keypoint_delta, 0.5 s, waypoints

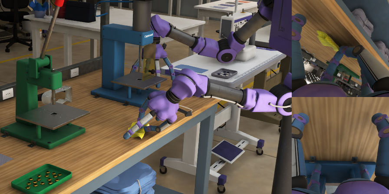R 61 695 2333, 0 100 0, 25 0 -97, 195, tips 0 -110 179, 109 0 179, 0 109 179, -109 0 179. L 22 711 1731, -54 78 32, 66 63 -41, 0, tips 0 9 178, 115 0 177, -4 -6 177, -116 0 177. Camera 737, 1 32 95, 100 -4 0

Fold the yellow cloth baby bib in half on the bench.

R500500500500500500500501500 L502501496501500501501500501t500485489i512500494m504519484r488500494
